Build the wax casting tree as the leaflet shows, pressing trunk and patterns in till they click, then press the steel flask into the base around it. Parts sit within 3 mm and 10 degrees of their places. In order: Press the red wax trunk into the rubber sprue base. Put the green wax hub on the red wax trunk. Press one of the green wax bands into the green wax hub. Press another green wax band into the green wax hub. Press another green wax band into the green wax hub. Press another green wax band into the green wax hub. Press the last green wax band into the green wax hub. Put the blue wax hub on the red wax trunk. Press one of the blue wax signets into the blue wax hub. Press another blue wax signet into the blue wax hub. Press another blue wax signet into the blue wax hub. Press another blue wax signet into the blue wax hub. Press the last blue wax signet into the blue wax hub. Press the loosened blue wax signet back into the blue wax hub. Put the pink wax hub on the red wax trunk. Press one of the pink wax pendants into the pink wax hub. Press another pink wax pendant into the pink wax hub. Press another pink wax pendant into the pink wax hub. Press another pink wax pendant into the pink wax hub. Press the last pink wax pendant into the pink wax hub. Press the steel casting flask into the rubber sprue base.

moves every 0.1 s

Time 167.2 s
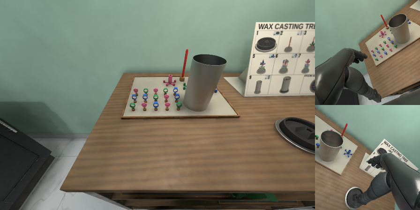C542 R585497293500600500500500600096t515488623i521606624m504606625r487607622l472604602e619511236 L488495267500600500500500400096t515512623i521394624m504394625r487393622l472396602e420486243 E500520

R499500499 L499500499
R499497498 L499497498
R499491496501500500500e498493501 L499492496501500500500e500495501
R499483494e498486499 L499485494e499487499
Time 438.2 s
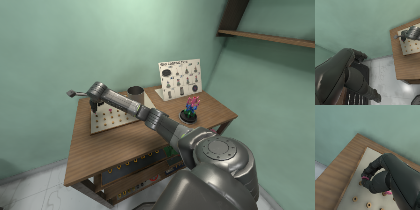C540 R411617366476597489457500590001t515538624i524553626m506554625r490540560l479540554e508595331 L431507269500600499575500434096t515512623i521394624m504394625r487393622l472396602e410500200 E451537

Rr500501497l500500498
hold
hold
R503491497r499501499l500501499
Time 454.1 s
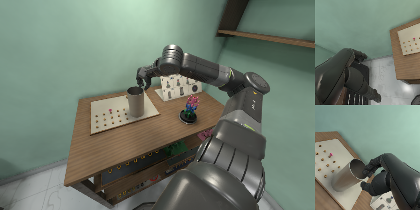C540 R488569363488597523432475569018t515531624i524563626m506564625r490540566l478540559e589550330 L431507269500600499575500434096t515512623i521394624m504394625r487393622l472396602e409501200 E451537

R486501488505486511500
R484499486505487510500e497531502 Le499502504
R485497486505488509500e493527503
R486496487505490507500e494518503
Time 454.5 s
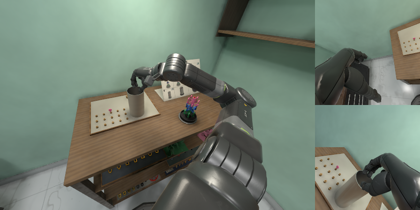C540 R482569359470592526425461554018t515531624i524563626m506564625r490540566l478540559e588565331 L431507269500600499575500434096t515512623i521394624m504394625r487393622l472396602e409501200 E451537

R492499490503494504500e495508502
R496499494502497502500e497501502
R500500496e499499501
Re501496500
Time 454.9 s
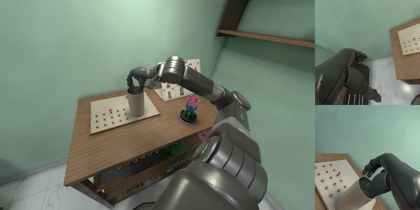C540 R478568357464589527423455546018t515531624i524563626m506564625r490540566l478540559e587569331 L431507269500600499575500434096t515512623i521394624m504394625r487393622l472396602e409501200 E451537

hold
hold
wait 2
R503500498
R504501498
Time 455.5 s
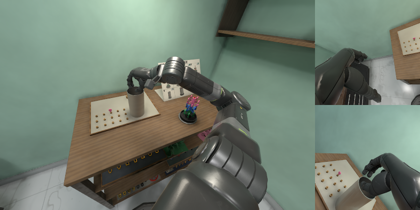C540 R478568357464589527424455546018t515531624i524563626m506564625r490540566l478540559e587569331 L431507269500600499575500434096t515512623i521394624m504394625r487393622l472396602e409501200 E451537

hold
R503501498
hold
hold
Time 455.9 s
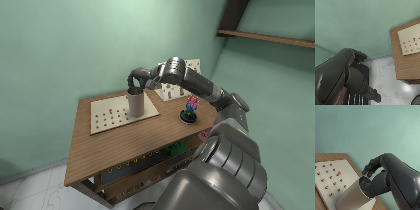C540 R478568357464589527424455546018t515531624i524563626m506564625r490540566l478540559e587571331 L431507269500600499575500434096t515512623i521394624m504394625r487393622l472396602e409501200 E451537

R496503497500501499500e495491505
R490506498500503498500e488491510
R485509499500505496500e474505516
R477519503501509493500
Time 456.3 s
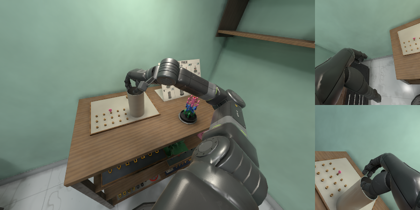C540 R474571357468590529424458550018t515531624i524563626m506564625r490540566l478540559e583569334 L431507269500600499575500434096t515512623i521394624m504394625r487393622l472396602e409501200 E451537

R467529506501512489500
R459535509501514487500
R458536512500515486500
R459537512500515486500
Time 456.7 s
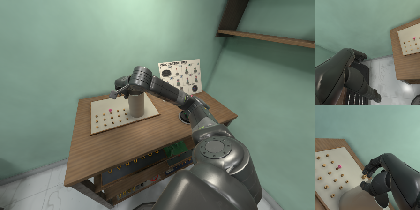C540 R460585362490594532429470564018t515531624i524563626m506564625r490540566l478540559e555584342 L431507269500600499575500434096t515512623i521394624m504394625r487393622l472396602e409501200 E451537

R460538513500516486500
R459538514499516486500
R459537517498515486500
R457534519497515486500
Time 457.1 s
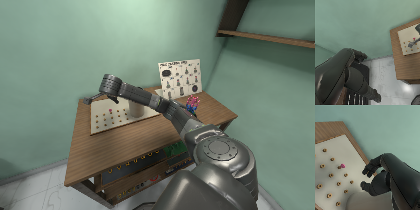C540 R445599369514594530439484578018t515531624i524563626m506564625r490540566l478540559e529588341 L431507269500600499575500434096t515512623i521394624m504394625r487393622l472396602e409501200 E451537

R457532520497515486500
R460535517496515487500
R468538512496514489500
R481536506497510492500
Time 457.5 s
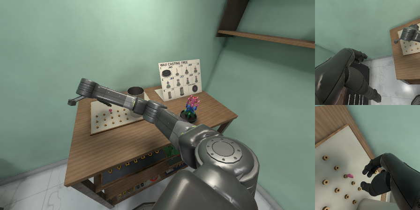C540 R432612375535591520455498589018t515531624i524563626m506564625r490540566l478540559e505586334 L431507269500600499575500434096t515512623i521394624m504394625r487393622l472396602e410501200 E451537

R492528501499506495500
R500517499
R501508498
hold
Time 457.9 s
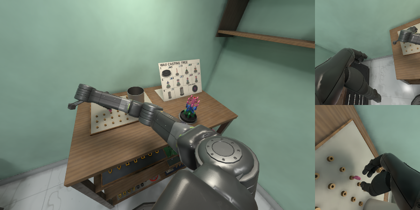C540 R431617376539590518457500591018t515531624i524563626m506564625r490540566l478540559e500587331 L431507269500600499575500434096t515512623i521394624m504394625r487393622l472396602e410501200 E451537

hold
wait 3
R499499498
hold
hold
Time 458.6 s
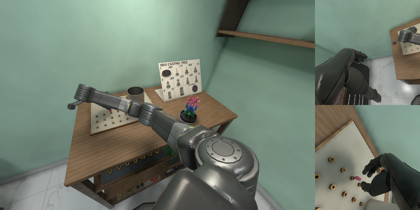C540 R430617376538590518457500590018t515531624i524563626m506564625r490540566l478540559e500587331 L431507269500600499575500434096t515512623i521394624m504394625r487393622l472396602e410501200 E451537

hold
R501507498
R500513498499499501500e499502499
R500517498
R501514499
